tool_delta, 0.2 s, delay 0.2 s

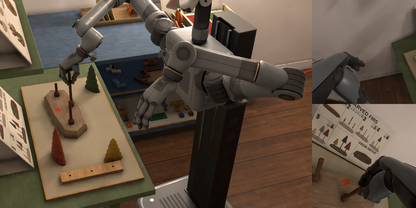R -316 1112 1649, 0 100 -1, -99 -1 -17, 1, tips 17 38 123, 24 56 125, 6 56 124, -14 43 56. L 33 880 1131, 0 100 0, 72 0 69, 96, tips 17 13 122, 29 -106 123, 6 -107 125, -18 -107 121. Camera 1297, 3 59 80, 100 -5 0

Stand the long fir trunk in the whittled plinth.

R499503502500499583499t502519492i499491496m500492496r500500500 L501499500500500500500
